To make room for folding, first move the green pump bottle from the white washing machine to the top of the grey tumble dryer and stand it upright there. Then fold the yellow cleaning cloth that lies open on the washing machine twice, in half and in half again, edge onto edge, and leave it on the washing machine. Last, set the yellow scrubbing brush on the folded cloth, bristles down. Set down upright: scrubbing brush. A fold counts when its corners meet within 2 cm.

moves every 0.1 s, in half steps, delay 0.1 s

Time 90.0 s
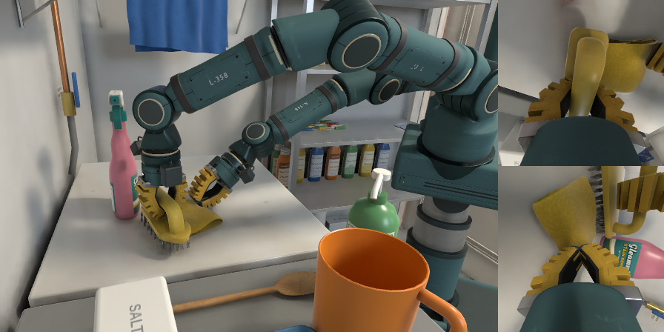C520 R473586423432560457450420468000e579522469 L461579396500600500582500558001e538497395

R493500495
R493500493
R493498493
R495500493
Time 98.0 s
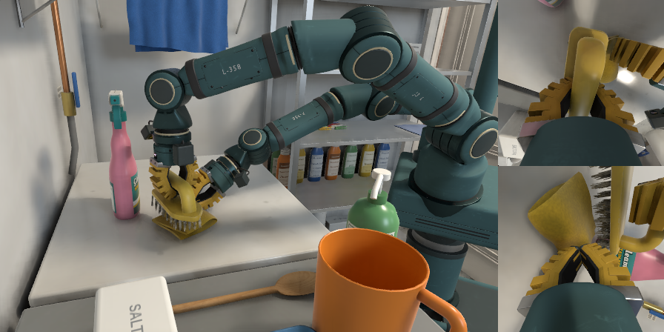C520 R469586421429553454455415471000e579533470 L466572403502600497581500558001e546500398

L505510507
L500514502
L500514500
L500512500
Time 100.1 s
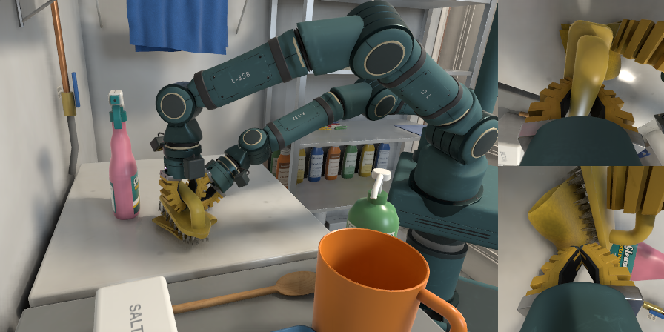C520 R469586421429553454455415471000e579533470 L470577400502600498581500558001e548500395

L494474499494500497500
L483474493493500495500
L472482484493500493500
L463492476493500493500
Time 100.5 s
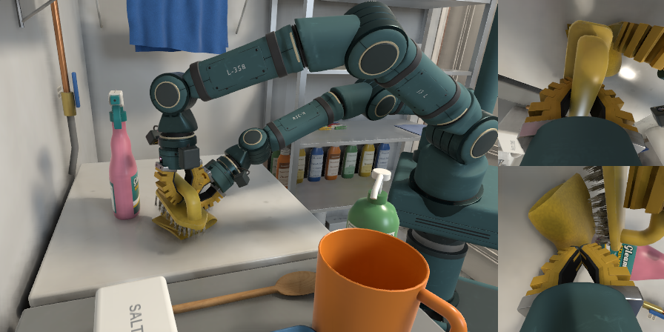C520 R469586421429553454455415471000e579533470 L467573398505600493581500558001e545502398

L461496476491500495500
L465498479492500497500
L468498481494500497500
L482500487
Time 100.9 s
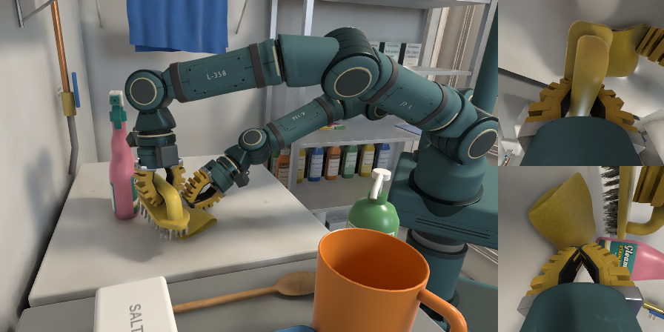C520 R469586421429553454455415471000e579533470 L459572393509599488581500559001e538512403

L494500497498500500500
L500498498
hold
hold
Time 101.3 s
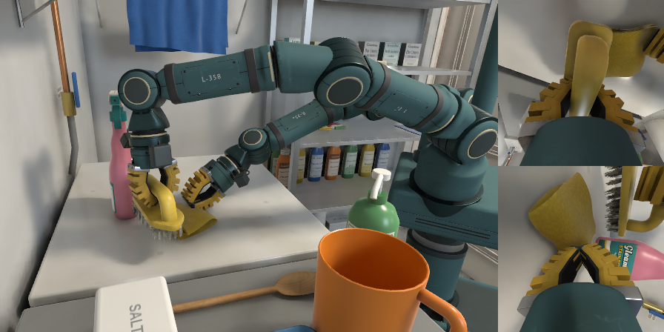C520 R469586421429553454455415471000e579533470 L458572392509599487581500559001e537514403

L500500500
hold
R504500503
R507500507
R510500512
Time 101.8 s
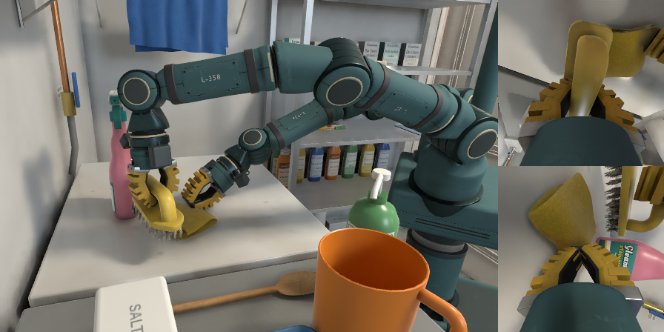C520 R470586422429553454455415471000e579531471 L458572392509599487581500559001e537514403

R512500514
R514498512
R517498511
R514498512
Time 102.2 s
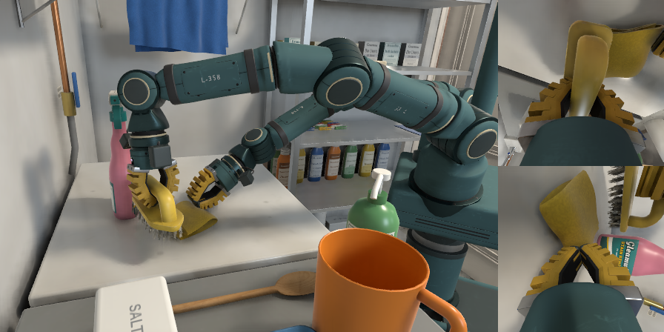C520 R473586425429553454455415471000e579524476 L458572392509599487581500559001e537514403

R511500510e499482518
Re499494510
R502500500
hold
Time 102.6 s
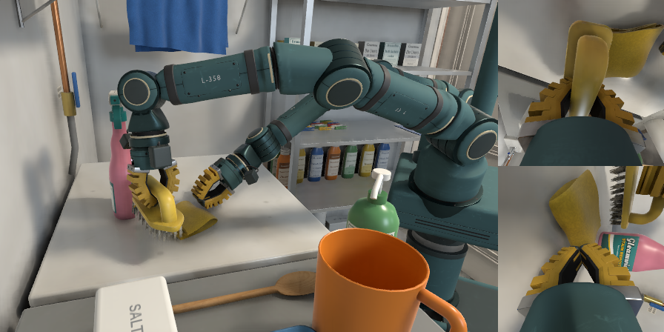C520 R474587426429553454455415471000e578522478 L458572392509599487581500559001e538514403

hold
R498498500 L501510496
R496494499 L501522492498500500500
R494492499 L503526492498500498500
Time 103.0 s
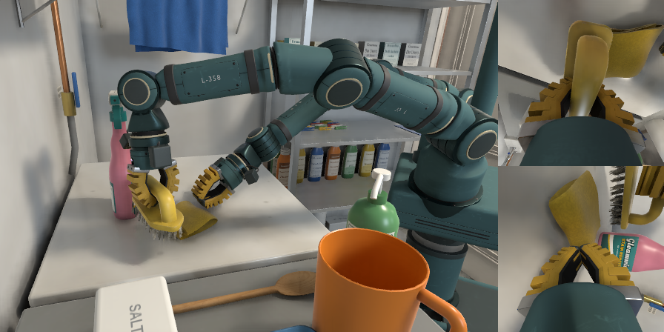C520 R474586426429553454455415471000e578522478 L458573392509599487581500559001e537515403

R492492497e500506498 L503522496498500498500
R491494495e503510492 L500518500
R491494495e506510487 L500512500
R493494493 L500508500
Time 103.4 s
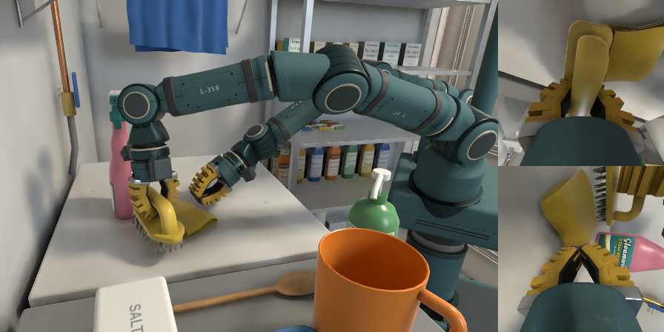C520 R473585425429553454455415471000e579523476 L458578391510598486581500559001e537517403

R493498495 L500506500
R491500495
R491500495
R491500493
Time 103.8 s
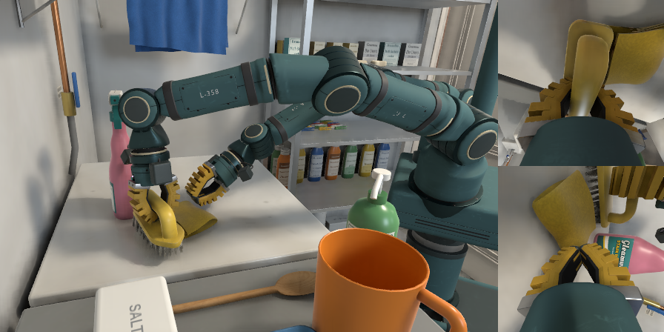C520 R471584424429553454455415471000e579527473 L458579391510598486581500559001e537517403

R491500495
R491500493
R491500493
R491500493
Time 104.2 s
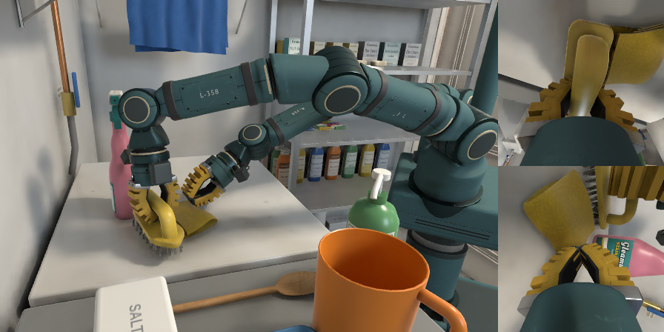C520 R469584423429553454455415471000e579532471 L458579391510598486581500559001e537517403

R493502495
hold
hold
hold
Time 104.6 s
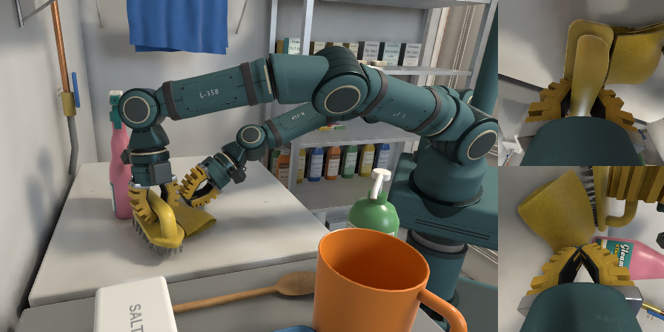C520 R468584422429553454455415471000e579535471 L458579391510598486581500559001e537517403

L502486498
L505472493504500503500
L515466484509500507500
L526470478513500510500
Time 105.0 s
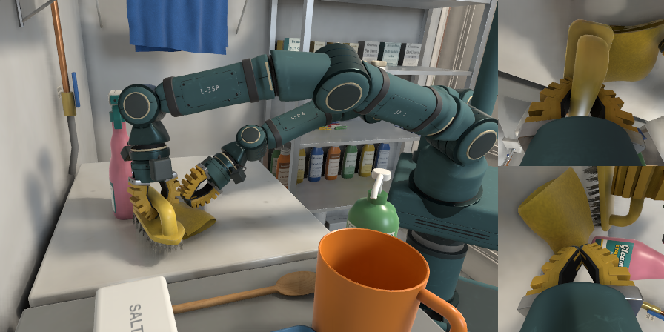C520 R468584422429553454455415471000e579535471 L459576390508599488581500559001e539512400

L530476476513500510500
L530480478511500508500
L518488487508500503500
hold
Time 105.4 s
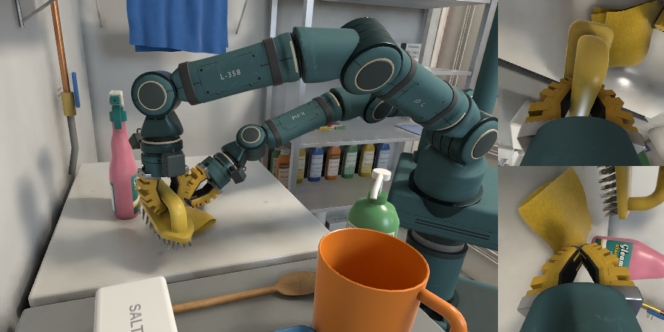C520 R468584422429553454455415471000e579535471 L465571385502600496581501559001e547504393

hold
hold
R505496505
R511496510 L500498500
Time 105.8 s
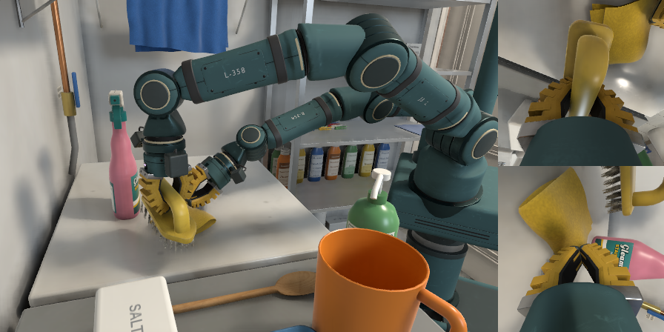C520 R468584422429553454455415471000e579533471 L465571385502600497581500559001e547505393

R514496514
R520498515
R522500517
R522502515
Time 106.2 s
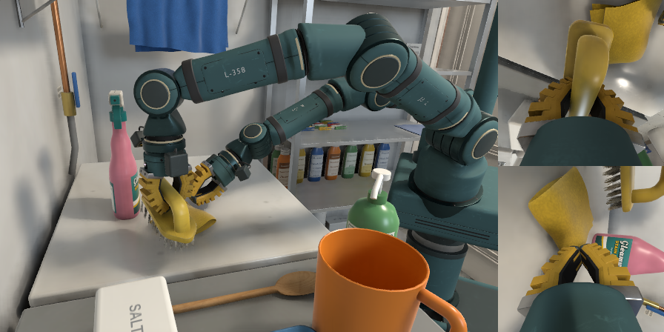C520 R471584425429553454455415471000e579524476 L465571385502600497581500559001e547504393

R515500506
hold
R502500500
hold
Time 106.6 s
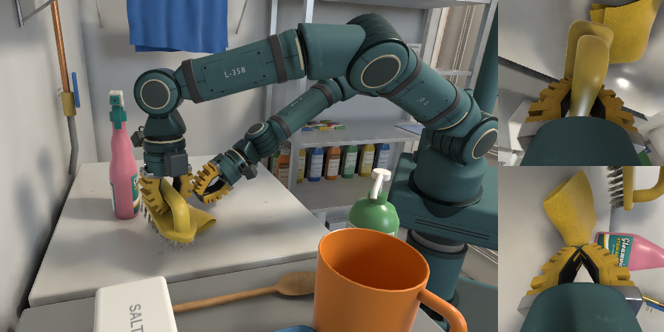C520 R474584426429553454455415471000e578521479 L465571385502600497581500559001e547504393

hold
L499502518496492497500
L498504538493484495500e487502518
L496506554491482493500
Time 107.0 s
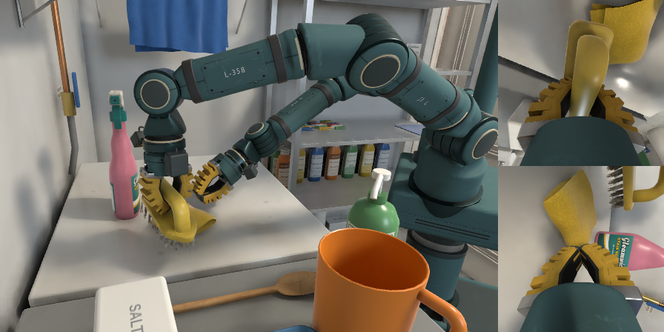C520 R474584426429553454455415471000e578521479 L465571388504600495579500562001e545505395

L496508552489480490500
L499510550491480491500
L498514542493484493500
R496504497 L500518528
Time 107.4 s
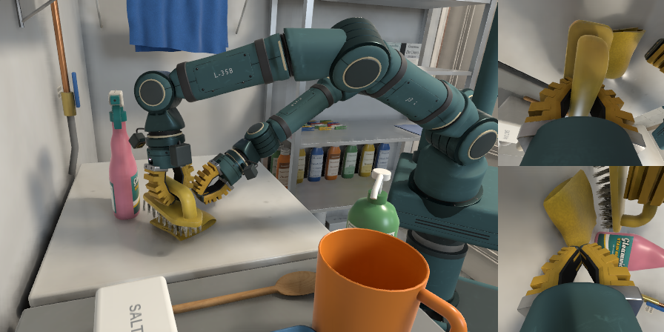C520 R474584426429553454455415471000e578521479 L465573399511599490569500573001e541507402

R493506495 L500520514498498498500
R491506493 L501520504
R489506492 L500514502
R487504492 L500506500
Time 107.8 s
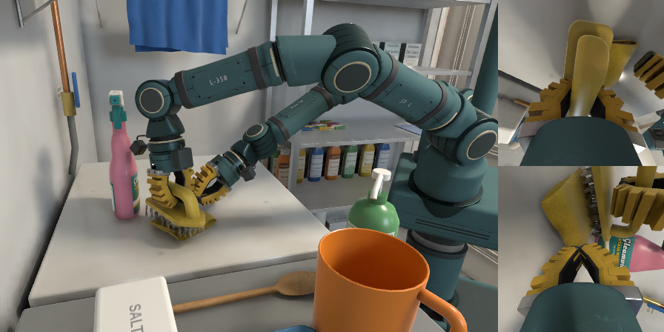C520 R472585425429553454455415471000e578525476 L465577402513598488567500574001e540508403

R487502490
R488498488
R488496488
R488498488
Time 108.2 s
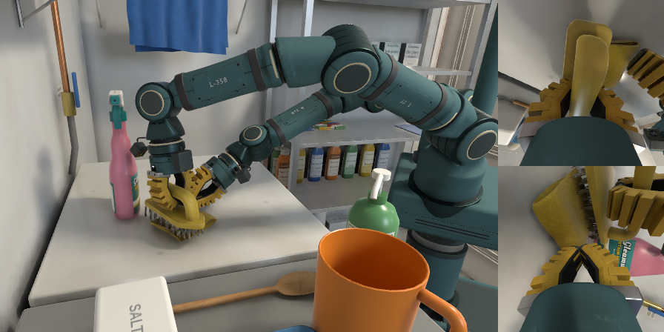C520 R470585423429553454455415471000e579531472 L465578401513598488567500574000e540508403

R488498486
R490500486
R492502489
R493504491
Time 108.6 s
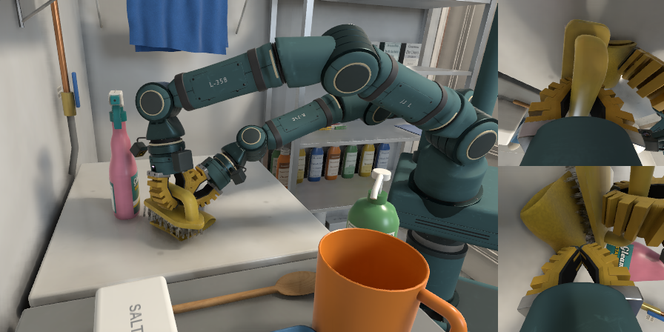C520 R467585420429553454455415471000e579539470 L465578401513598488567500574000e540508403

R493506493
R493508493
R495508495
R499508496 L500502502500500500500
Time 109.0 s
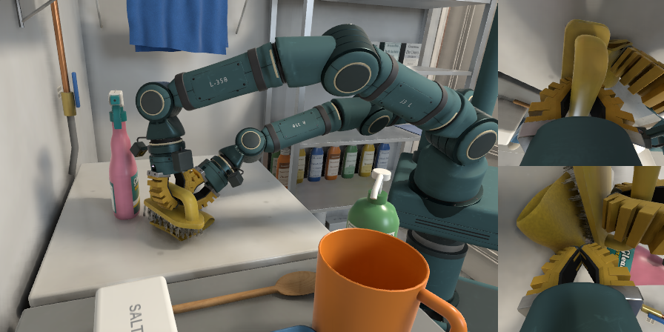C520 R466586419429553454455415471000e578545471 L465577401513598488567500574000e540508403

hold
hold
hold
hold
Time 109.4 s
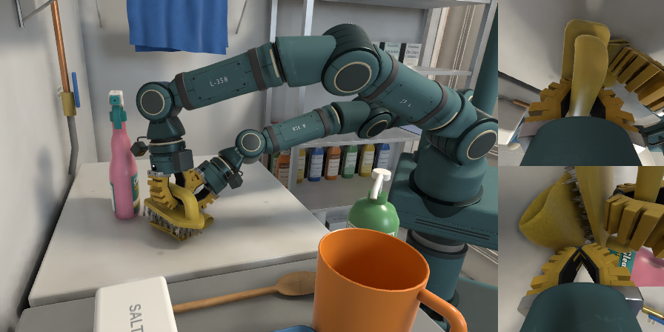C520 R466586419429553454455415471000e578546472 L465577402512599488567500574000e540508403

hold
L499488496
L498472488502500502500
L502468476505502505500
L508470463507504507500
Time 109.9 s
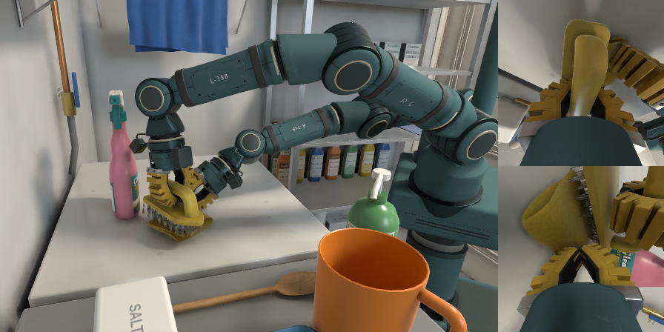C520 R466586418429553454455415471000e578546471 L464574400511599489567500574000e542506402

L511476451507508509500
L512484447509508509500
L512488449509508507500
L510490457507508507500
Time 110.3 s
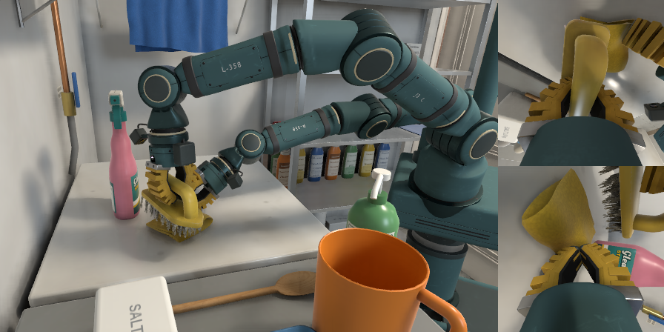C520 R466586418429553454455415471000e578546472 L467569390505600495571500570000e547502395

L506492477
hold
hold
hold
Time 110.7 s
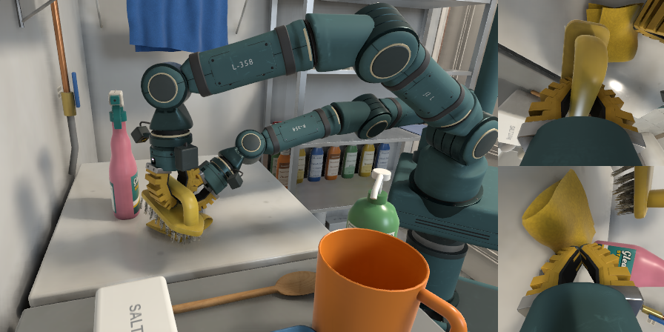C520 R466586418429553454455415471000e578546471 L468568385502600497573501568000e549501393

L499502522494500497500
L497504548489500494500
L496506566485500492500
L499508563485500492500
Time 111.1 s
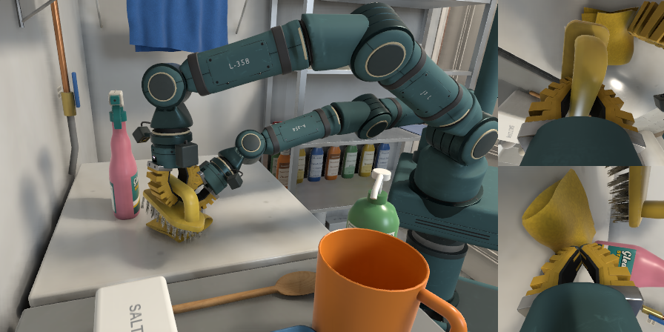C520 R466586418429553454455415471000e578546471 L468569392505600492573502568000e547500398

L497516544489500494500
L498524526494500497500
L498526512e492514499
L500522502
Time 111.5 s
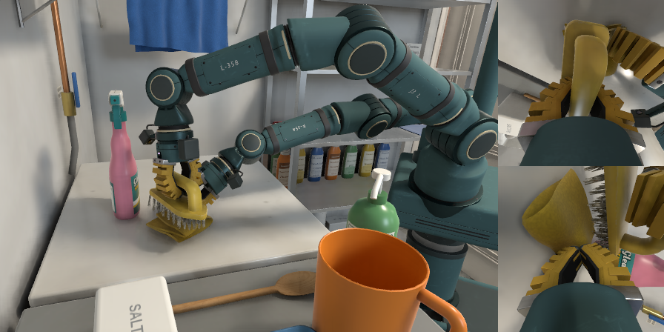C520 R466586418429553454455415471000e578546471 L467573401508598485573504568000e544502402

L500518498500500498500
L498516500
L498508500502500498500
L500502500
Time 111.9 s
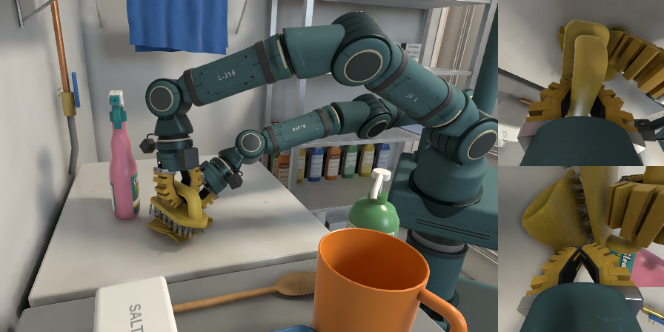C520 R466586418429553454455415471000e578546471 L467577401509598485573503568000e543504401

L500500500500500500500
hold
hold
L498502498505500497500
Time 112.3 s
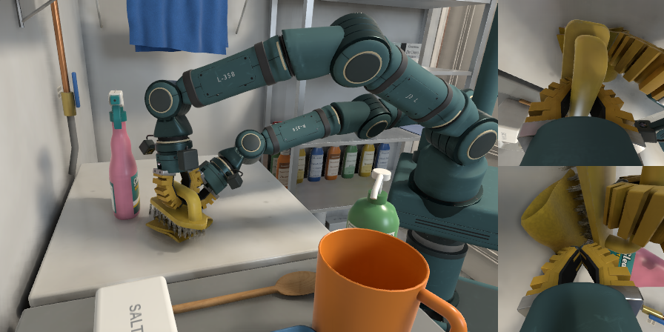C520 R466586418429553454455415471000e578546471 L467577401510598485573503568000e543504401

L496504497507500493500
R501504504 L500506500505500493500
R505504507 L505504505
R510504512 L511500510
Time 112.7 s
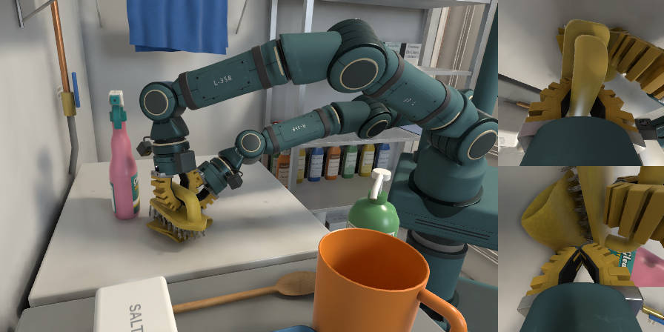C520 R466586419429553454455415471000e578543471 L467577400513598489573498568000e542506401

R514502514 L514500512
R516502517 L518502515
R520500515 L518500517
R520500513 L516500515
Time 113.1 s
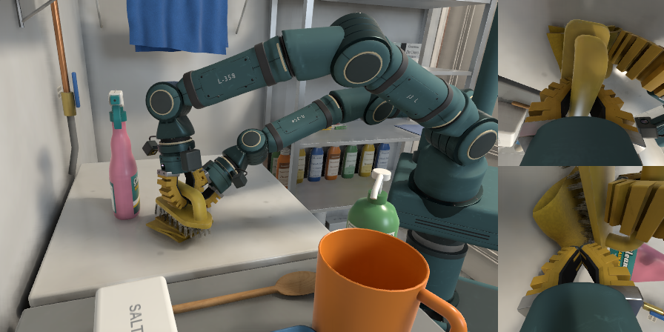C520 R469587422429553454455415471000e579531472 L470577403513598489573498568000e544502401

R517498511 L514502512
R511500508 L511502508
R507498505 L507500507
R505494505
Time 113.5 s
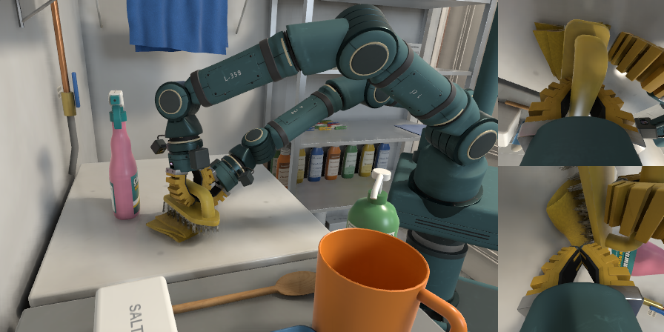C520 R472587424429553454455415471000e578525475 L473577406513598489573498568000e545500401

R503486509
R505478509
R505474509 L500498500
R501476506 L500490498
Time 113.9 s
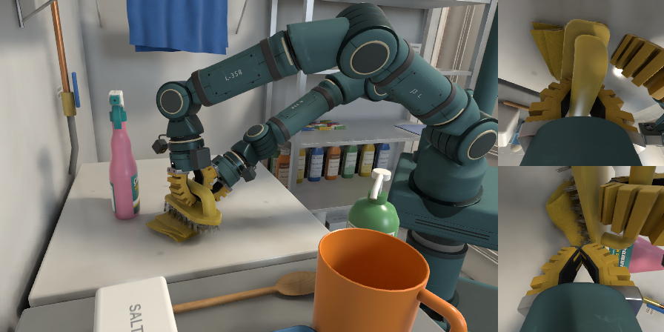C520 R473583425429553454455415471000e579520477 L473577406513598489573498568000e545500401

R499482504 L499480496
L500472484501498504500
R500496500 L500466470503496509500
L499472449506492513500
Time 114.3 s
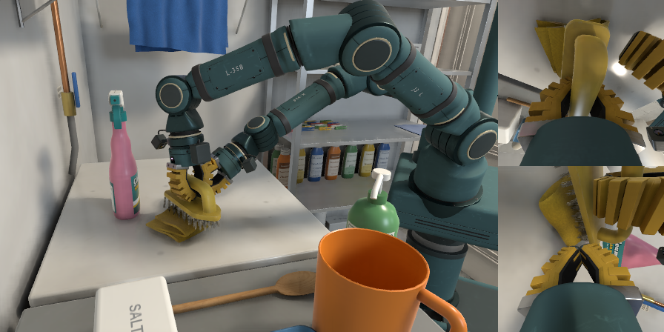C520 R473580426429553454455415471000e580519477 L473573404512599489573499569000e548497399

L496484435508492515500
L495492439508494511500
L495496453507498509500
L498498475
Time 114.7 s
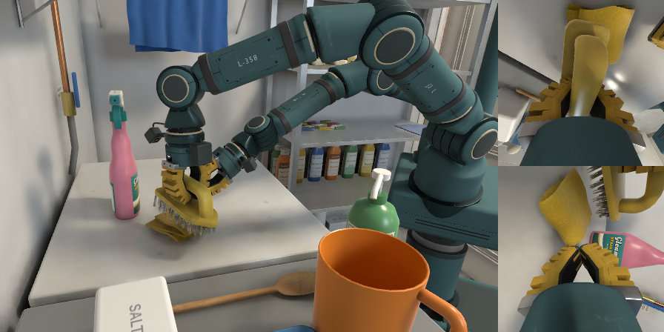C520 R473580426429553454455415471000e580519477 L473570391503600496569501572000e552496393

hold
L500500500500500500500
hold
R498500500
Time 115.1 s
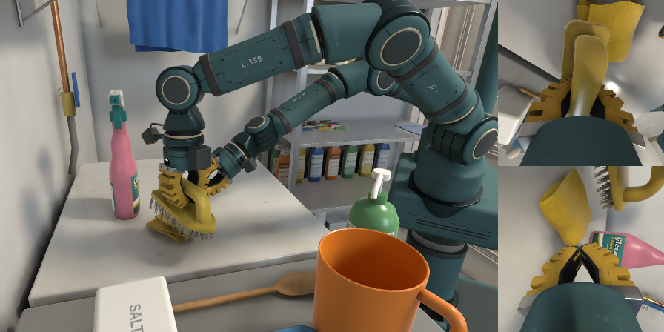C520 R473580426429553454455415471000e580519476 L472570389501600496569502572000e552496393

R486500498
R473502494
R467506491
R467508489
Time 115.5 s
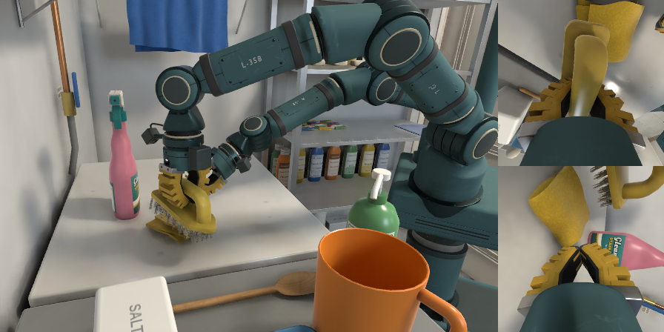C520 R468580425429553454455415471000e579528472 L472570389501600496569502572000e552496393

R475512490 L500498500
R487518492
R491518495
R492516497
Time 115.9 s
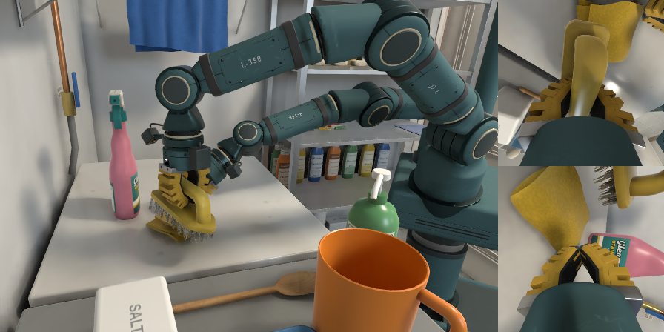C520 R465583423429553454455415471000e578540473 L472569389501600496569502572000e552496393

R494514497
R496514497
R498512498
R500510500
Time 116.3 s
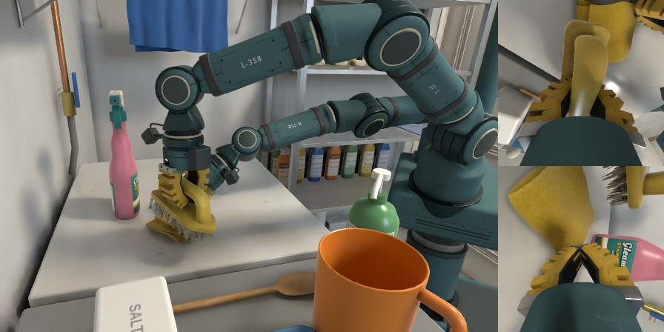C520 R464586423429553454455415471000e577547474 L472569389501600496569502572000e552496393

hold
hold
L493500521494502497500
L484502542489504494500
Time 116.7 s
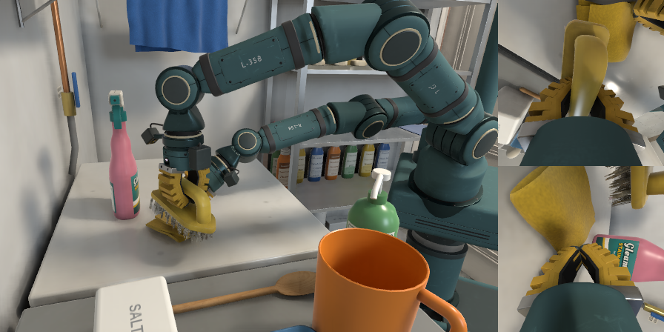C520 R464587422429553454455415471000e577547474 L472569391502600495570502571000e551496394

L480504554485506494500
L480506554483506493500
L484512540487504494500
L491522523
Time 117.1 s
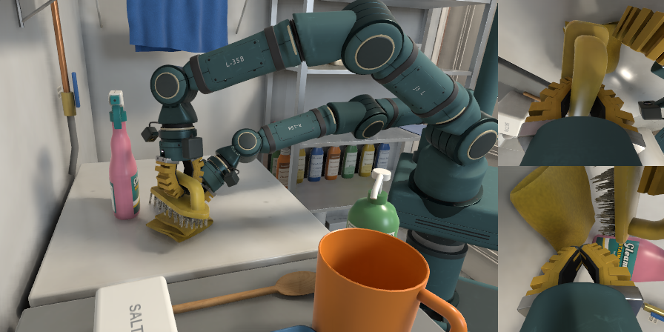C520 R464587423429553454455415471000e577547474 L468571401507598484573506568000e545499402

L497524508
L500520502
L498514500500500498500
L498512498e495514493
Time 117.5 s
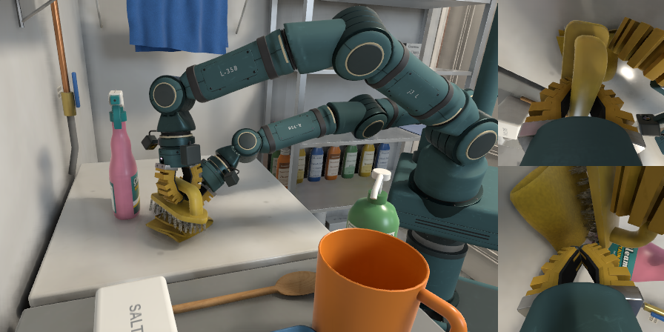C520 R464587423429553454455415471000e577547474 L467576402508598483573506568000e544502403

L500508500502500498500
hold
hold
hold
R501496506
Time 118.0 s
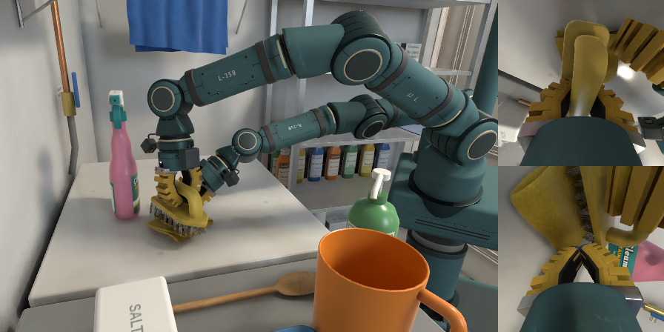C520 R464587423429553454455415471000e577547474 L467577402508598485573504568000e543503402

R504488511
R515476518 L500490500
R527470524 L500478502500496500500
R540466532 L504470511500492500500
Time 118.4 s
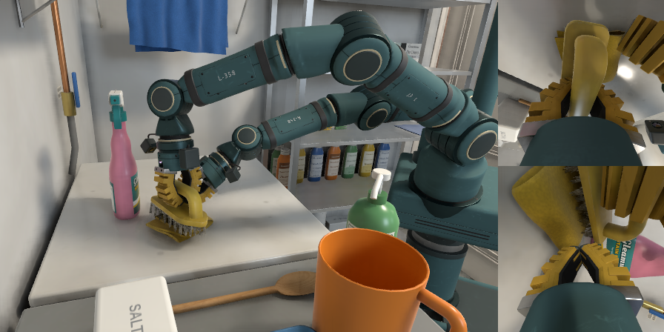C520 R466583426429553454455415472000e578530473 L467575402509598485573504569000e544502402

R546466541 L509470520500488500500
R546468541 L514478528500488500500
R545472539 L519488535500488500500
R541476536 L519498537500490500500
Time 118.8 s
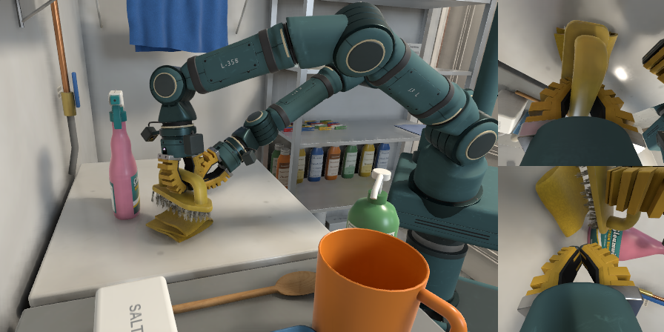C520 R475576434429553454455415472000e580509485 L470570407510598485567505574000e546498404

R538476532 L517504533500490500500
R532480529 L516510529500492500500
R519488521 L509516520
R508492511 L503520507
